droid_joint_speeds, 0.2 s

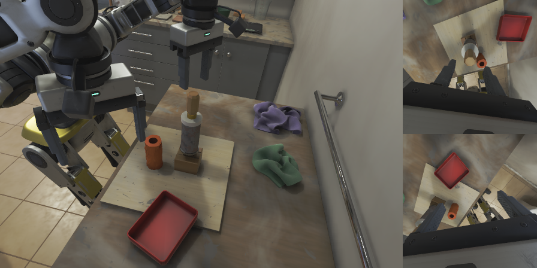R joints 141 60 -111 96 -63 111 78, 385 -329 298, 0 0 -100, -67 -74 0, 110. L joints 122 -12 -93 41 -61 107 -149, 456 -80 310, 0 0 -100, -43 -90 0, 58. Torso joints 380. Base. Camera 594 -552 572, -17 73 -66, 95 29 8

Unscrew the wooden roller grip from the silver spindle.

[0.00, 0.00, 0.01, 0.00, 0.00, 0.00, 0.00, 0.00, -0.03, 0.05, -0.01, 0.12, -0.01, -0.06, 0.05, 0.47, -0.001, 0.000, 0.000, 0.00]
